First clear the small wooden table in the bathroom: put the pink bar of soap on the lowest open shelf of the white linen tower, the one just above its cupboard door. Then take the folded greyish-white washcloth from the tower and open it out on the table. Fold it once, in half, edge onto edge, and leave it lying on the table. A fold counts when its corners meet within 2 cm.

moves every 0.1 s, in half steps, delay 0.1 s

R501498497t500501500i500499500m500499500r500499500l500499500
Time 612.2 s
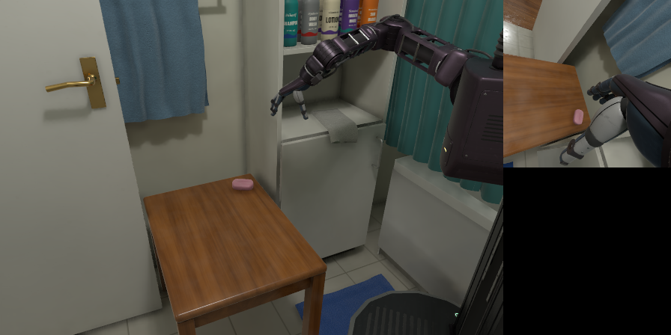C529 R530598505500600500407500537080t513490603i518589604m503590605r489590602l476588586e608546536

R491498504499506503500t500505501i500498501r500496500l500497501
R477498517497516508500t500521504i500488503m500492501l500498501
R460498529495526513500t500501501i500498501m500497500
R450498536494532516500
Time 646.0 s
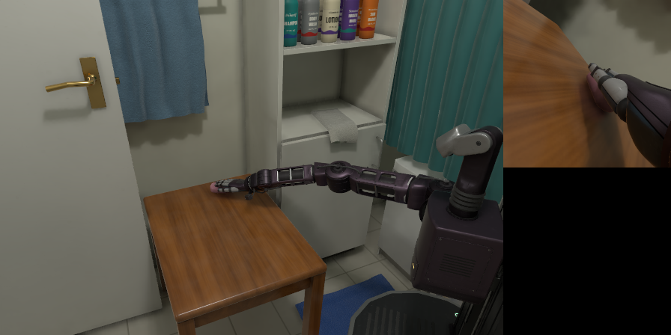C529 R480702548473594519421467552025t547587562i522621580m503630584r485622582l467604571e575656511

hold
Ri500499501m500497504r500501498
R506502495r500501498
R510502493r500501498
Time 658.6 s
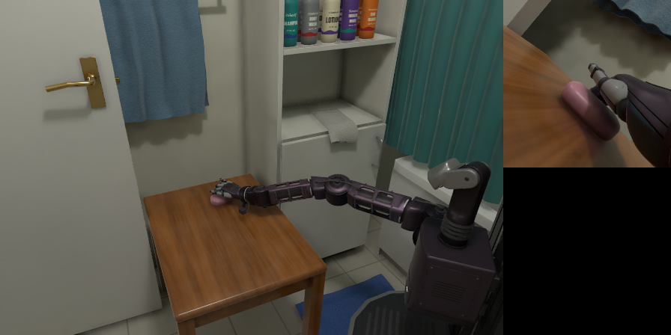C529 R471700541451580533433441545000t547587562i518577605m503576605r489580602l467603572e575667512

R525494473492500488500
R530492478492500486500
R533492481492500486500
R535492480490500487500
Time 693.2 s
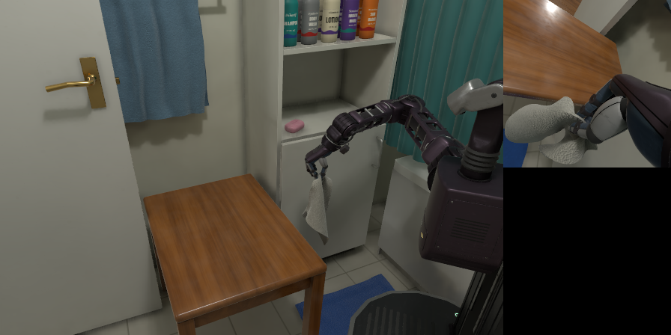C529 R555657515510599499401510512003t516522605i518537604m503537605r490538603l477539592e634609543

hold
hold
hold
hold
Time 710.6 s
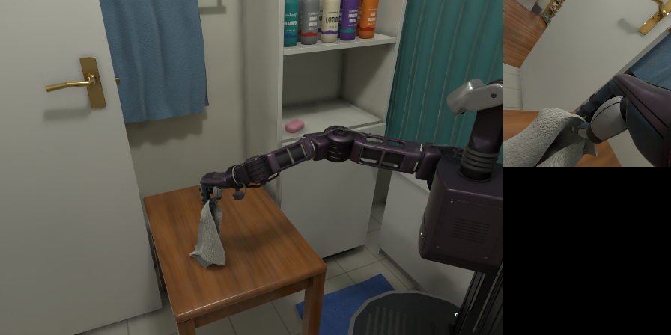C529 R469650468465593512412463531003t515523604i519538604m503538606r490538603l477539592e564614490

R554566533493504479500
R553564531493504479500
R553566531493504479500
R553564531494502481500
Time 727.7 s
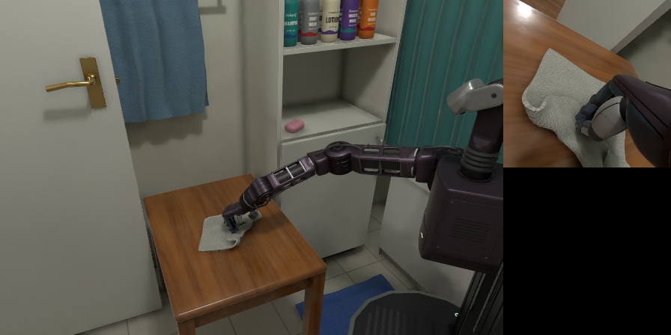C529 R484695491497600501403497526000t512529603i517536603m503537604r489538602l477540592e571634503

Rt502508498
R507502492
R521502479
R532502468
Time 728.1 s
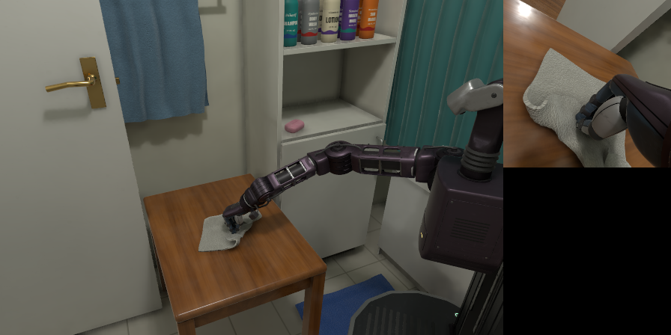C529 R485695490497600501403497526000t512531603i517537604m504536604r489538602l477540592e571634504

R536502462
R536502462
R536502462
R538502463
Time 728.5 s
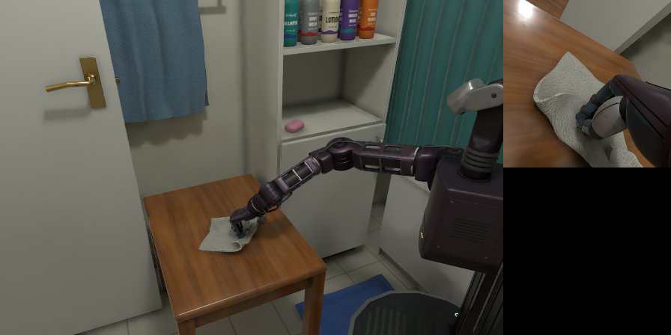C529 R491695483497600501403497526000t512531603i517537604m504536604r489538602l477540592e573632507

R538504463
R538504463
R537502461
R537504461
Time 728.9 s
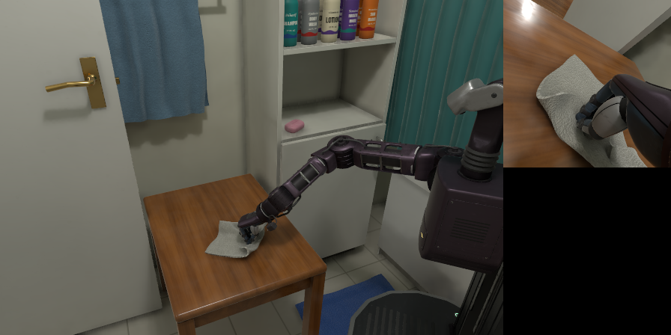C529 R498695477497600501403496526000t512531603i517537604m504536604r489538602l477540592e574632510

R537504461
R536504464
R536504464
R529504472
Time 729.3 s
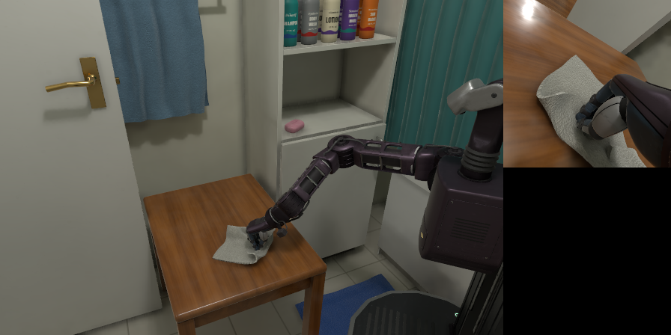C529 R505695470497600501403496526000t512531603i517537604m504536604r489538602l477540592e574632510

hold
hold
hold
hold
R494470496r500501500
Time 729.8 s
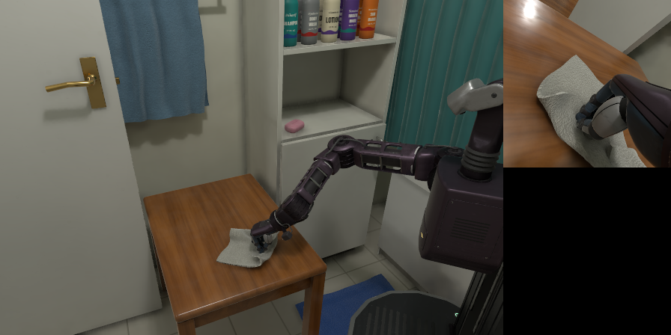C529 R507695467497600501403497526000t512531603i517537604m504536604r489538602l477540592e574632510

R482446495501502497500t502500499i500503500m499506501r499507501l499505501
R444452492499504494500t501489501i501517503m499519502r499518501l498518502
R410478490498506490500t501482502i501527502m499529503r498528501l499524500
R394496489498506490500t500483501i500520501m500519500r501518500l502522499
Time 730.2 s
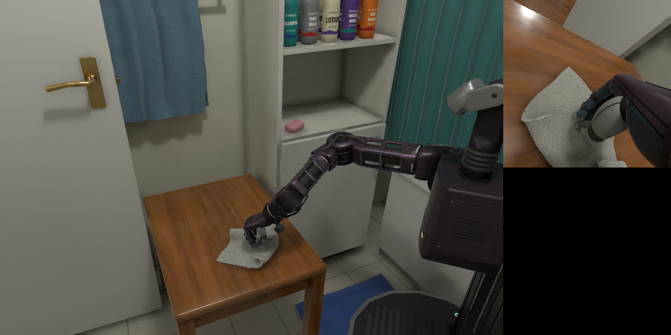C529 R498688466501600500404501528018t513522604i518552606m503554607r488555604l475555594e570628503

R403502489499504492500i499514499m501512498r502508498
R422508491499504494500t500496500m501505498r501504498l501506499
R442514493498502496500r500504499e479536411
R468512497499502498500
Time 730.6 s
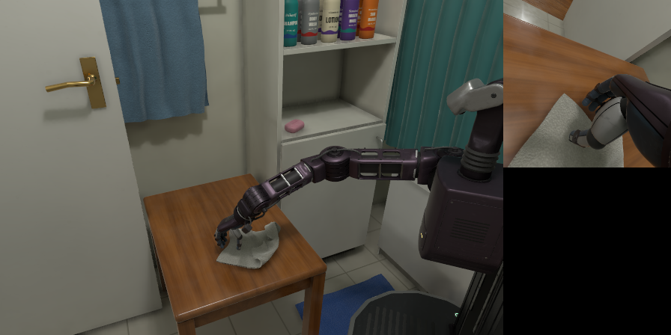C529 R482689464507600498405507530041t513512605i517566605m504566605r489566602l477568592e563632484

hold
hold
hold
R500502500
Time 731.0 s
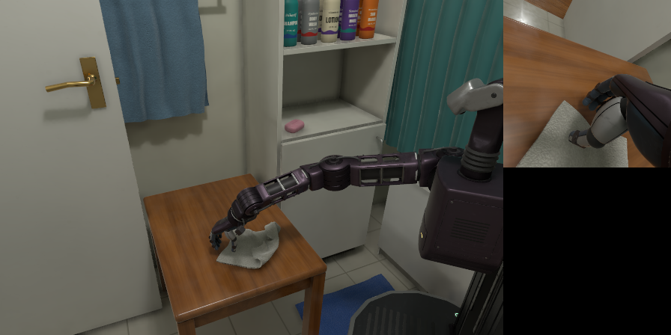C529 R480690465507600498405508531042t513512605i517566605m504566605r489567602l476569592e563634481

R500514500
R500526500501500502500
R501532502
R500530500
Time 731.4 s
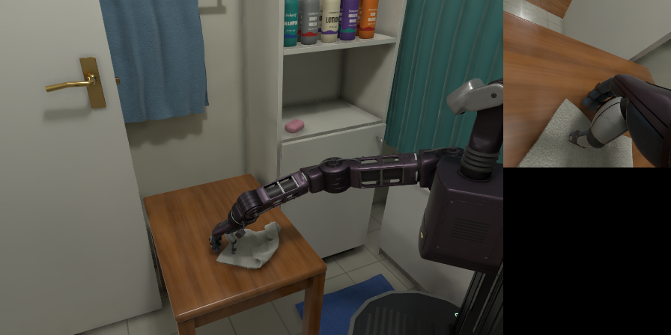C529 R480695465507600498405507531042t513512605i517566605m504566605r489567602l476569592e563636479

R500520500
R501510497
Ri501501500
R502506499
hold
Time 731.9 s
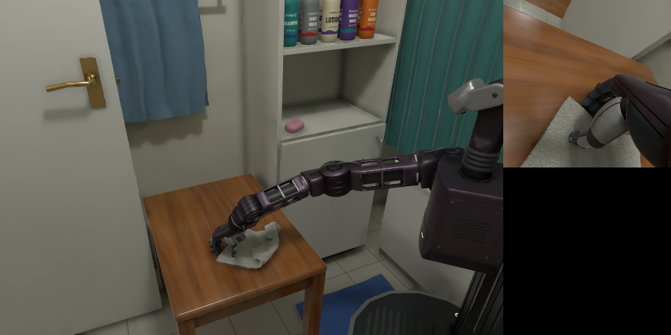C529 R480696465506600498405506531042t512511605i517566605m504566605r489567602l476569592e563637478

Ri501502501
Rm500501501
Rt500501500
hold
Ri501503500
Rt500502499
Rt500506500i500495500m500495500r500495500l500496500
R503504497t500505500i500495500
Rt500505500m500495500r500495500l501496500
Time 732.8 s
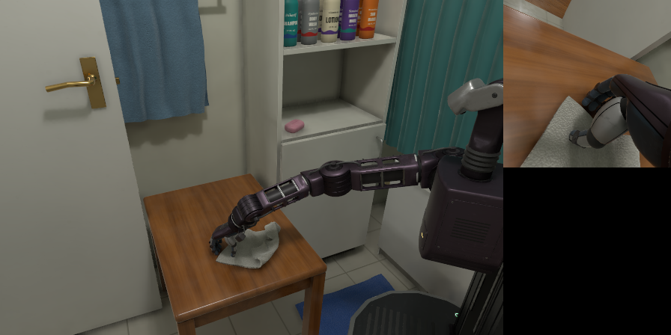C529 R479696465506600499405506531038t513514604i518565605m504565605r489564602l476566592e563637478

Rt500505500i500495500m500495500r500495500l501496500
Ri500495500m500495500r500495500l500496500
Rt500505500i500495500m500495500r500495500l500496500
Rt500505500i500494500m500495500r500495500l500496500
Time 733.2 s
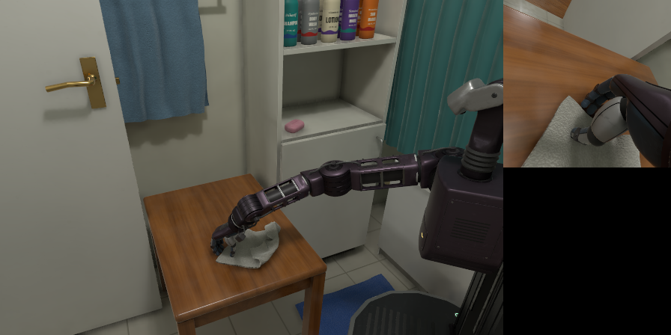C529 R480696465506600498405506531030t512517605i518561606m504558605r489558602l477561592e563637478

Rt500506500i500494500m500495500r500495500l500495500
R502504499500500500500t500506500i500494500m500495500r500495500l500495500
Rt500507500i500493500m500494500r500495500l500494500
Rt501508500i500493500m500494500r500495500l500494500
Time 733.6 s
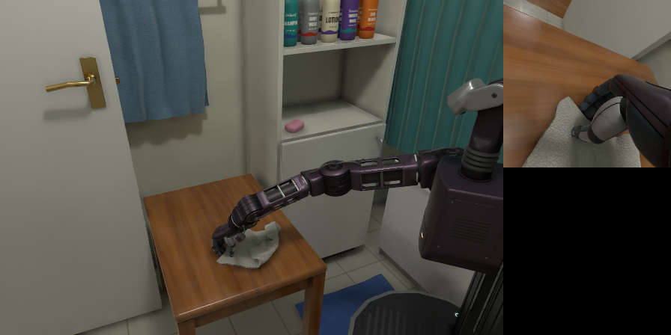C529 R480696465506600498405506531021t512519605i518555606m504552606r489552602l477556592e563637479

Rt501507499i500493499m500494499r500495500l500494500
Rt500503499i500493499m500494499r500495500l500494500
Ri500494500m500494500r500495500l500494500
Rt500502499i500495500m500495500r500495500l500494500
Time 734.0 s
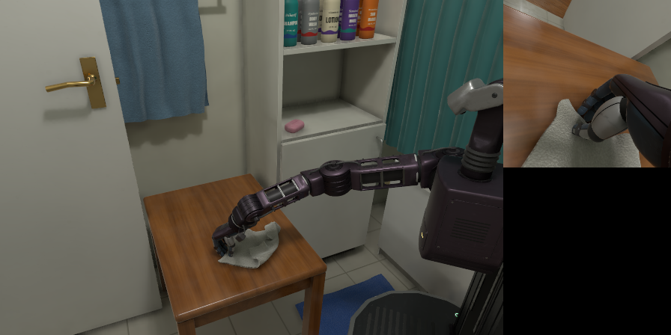C529 R480696465506600498405507531012t512522605i518547605m504545605r489546602l476548592e563637479

Ri500494499m500495500r500495500l500494500
Ri500494498m500495499r500495500l501495499
Rt500503500i500496499m500498500
Rt501509498i499498499m500499499
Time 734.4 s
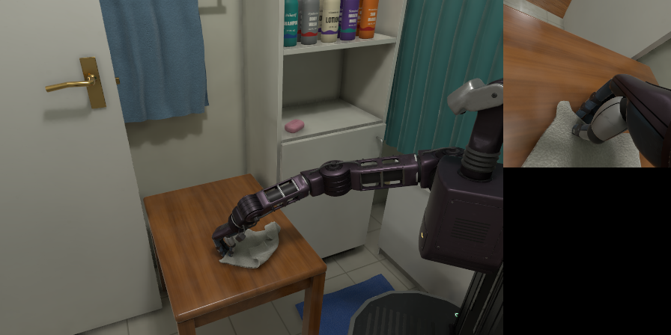C529 R480696465506600498405506531006t512521605i518541605m504540605r489540603l477541592e563637479

Rt501513497i499496498m500499498
R502506499t501516496i499494498m500497498
R502504499
hold
R500504500t502514496i499493497m500496499
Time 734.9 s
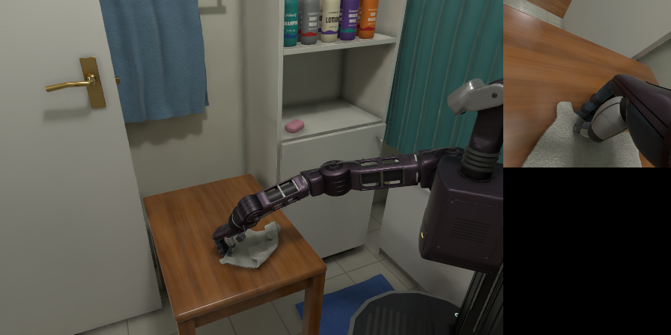C529 R480696465506600498405506531003t512525604i518541605m503539605r489539602l477540591e563637479

Ri499493497
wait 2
R502476499
R505452502
R512428508501500502500t502515496
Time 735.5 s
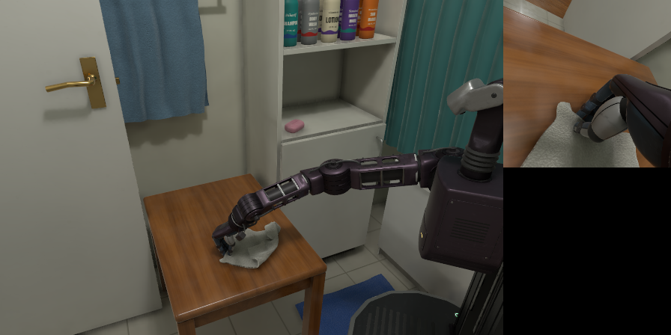C529 R480694465506600498405507531002t512525604i517541605m503539606r489539602l477540591e563637479

R523416512501502502500m501496498
R529408515501502502500
R533404516499504503500i499492497
R534404513499504503500
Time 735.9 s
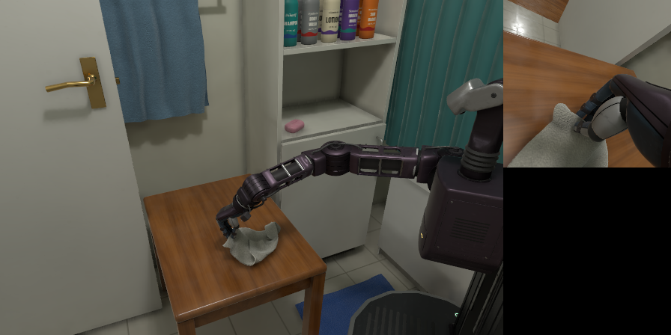C529 R484678467505600499405505532002t512525605i517541605m503540606r489539602l477540591e564627490

R532402508501504502500
R530400499501506502500t502515496m501495498e515416519
R527398492501508502500e515404504
R527400488503510501500t502516496e518400492
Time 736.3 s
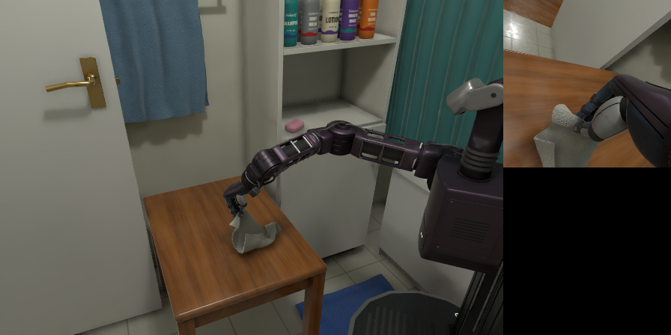C529 R490658469502600499407502535002t512525605i517541605m503540606r489539602l477540591e568614499

R524400485503510501500i500492497e520404482
R521400479501508502500e521408473
R521402473501508502500e523412463
R517412464501510502500t502516495e520420447
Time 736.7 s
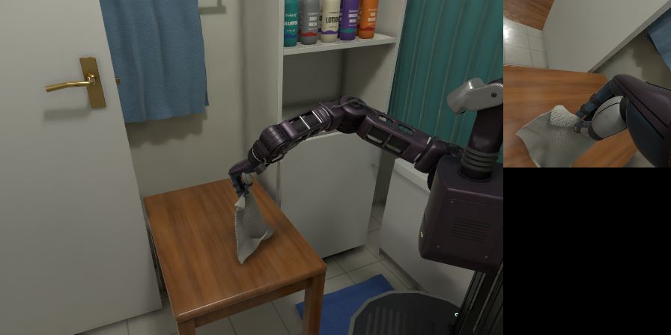C529 R495639465500600499409501541002t512525605i518541605m503540607r489539603l477540591e572595496

R512418453501510502500i498491496e512438440
R505426443500510500500t502517495e502464436
R503432439502510499500e492486438
R501440445502508499500e491494441
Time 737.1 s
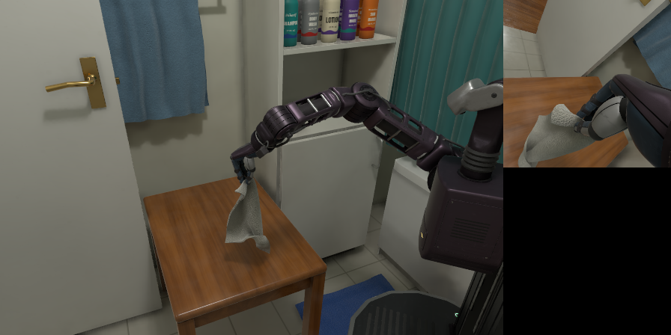C529 R496623456500600500412500548002t511526605i516541605m503540607r489539603l477540591e575582485

R502448451500508500500e497488440
R502458460500506500500e503484444
R501470469500504500500e505486454
R502482484e504492474
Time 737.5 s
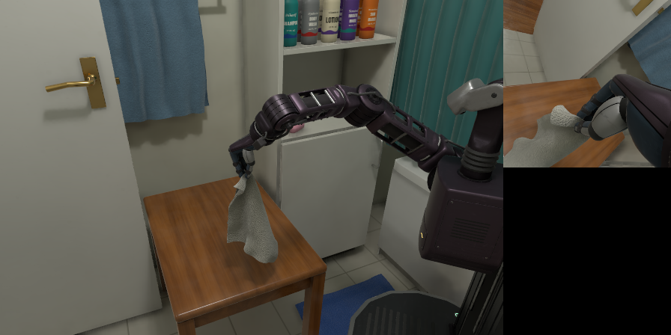C529 R497613447500600500415500552002t511526605i516541605m503540607r489539603l477540591e574580473

Re502496490
hold
hold
hold
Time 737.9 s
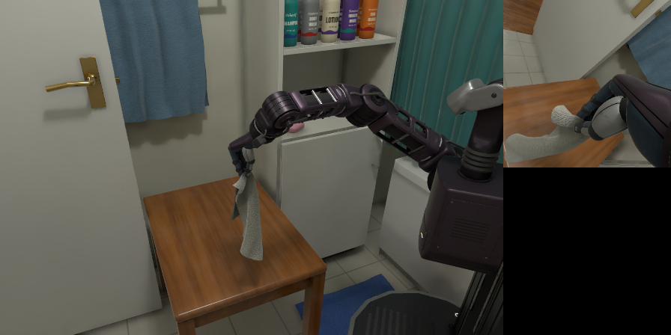C529 R497612446500600500415500552002t511526605i516541605m503540607r489539603l477540591e574579470

hold
hold
hold
hold
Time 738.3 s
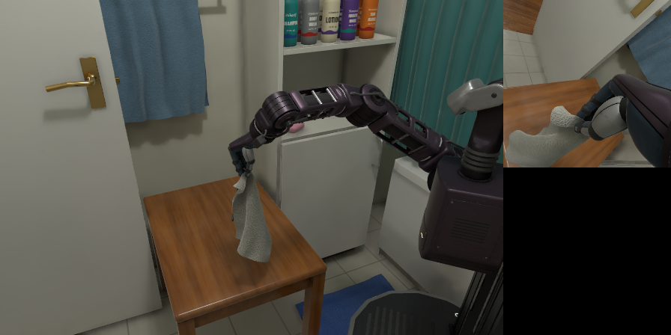C529 R497612446500600500415500552002t511526605i516541605m503540607r489539603l477540591e574579470

hold
hold
hold
hold
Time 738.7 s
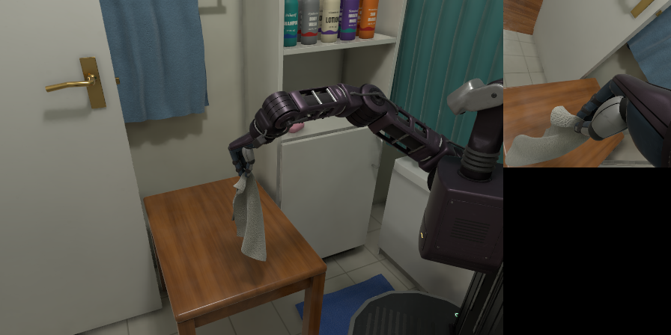C529 R497612446500600500415500552002t511526605i516541605m503540607r489539603l477540591e574579470

hold
hold
hold
hold
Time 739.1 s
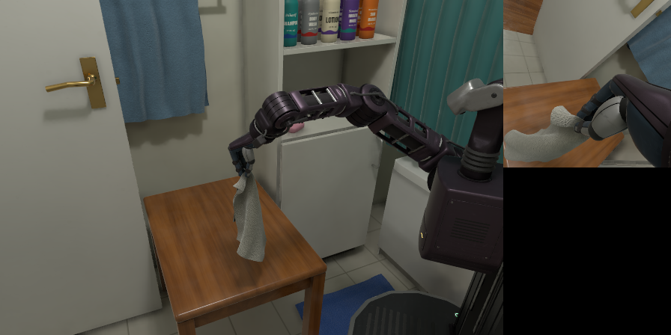C529 R497612446500600500415500552002t511526605i516541605m503540607r489539603l477540591e574579470

hold
hold
hold
hold
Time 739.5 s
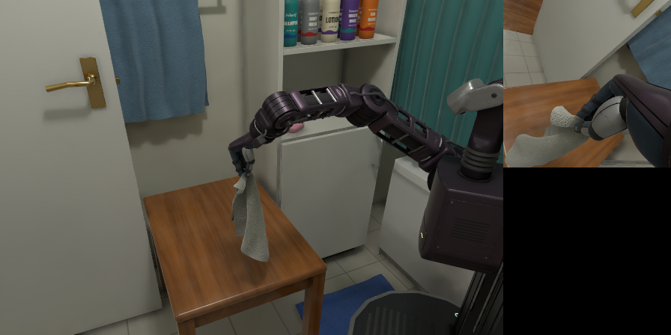C529 R497612446500600500415500552002t511526605i516541605m503540607r489539603l477540591e574579470

hold
hold
hold
hold
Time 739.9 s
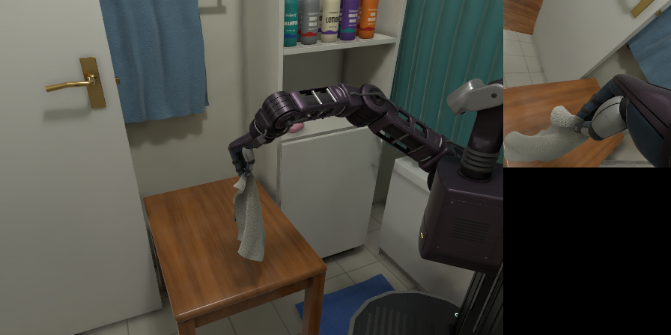C529 R497612446500600500415500552002t511526605i516541605m503540607r489539603l477540591e574579470

hold
hold
hold
hold
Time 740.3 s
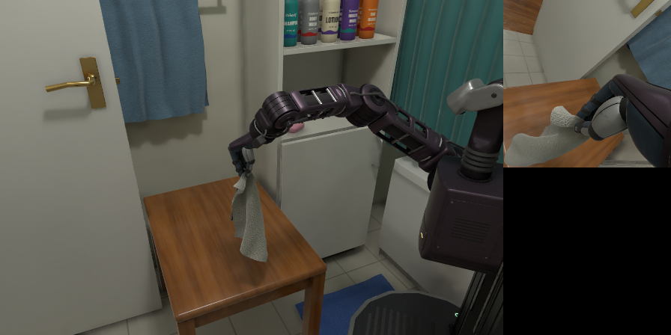C529 R497612446500600500415500552002t511526605i516541605m503540607r489539603l477540591e574579470

hold
hold
hold
hold
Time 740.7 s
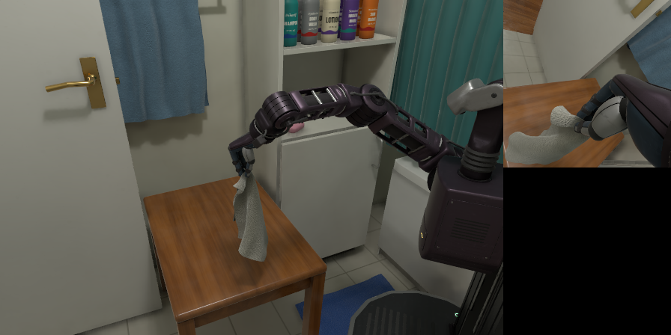C529 R497612446500600500415500552002t511526605i516541605m503540607r489539603l477540591e574579470

hold
hold
hold
hold
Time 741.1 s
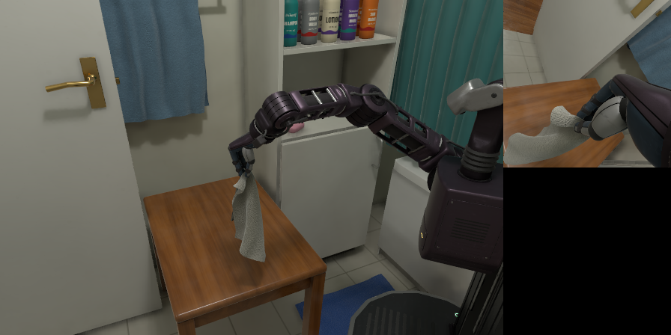C529 R497612446500600500415500552002t511526605i516541605m503540607r489539603l477540591e574579470

hold
hold
hold
hold
